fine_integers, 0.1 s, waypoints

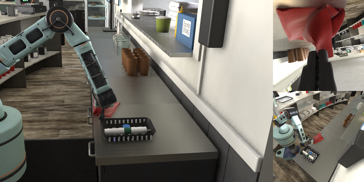R 511 -242 56, 60 62 -51, -71 70 0, 2. Camera -526 -1164 642, 77 53 -34, 58 -81 4
51080,-24227,5623,-8294,19761,4748,176

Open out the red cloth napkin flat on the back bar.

50299,-24773,4349,-8183,19469,4838,2387
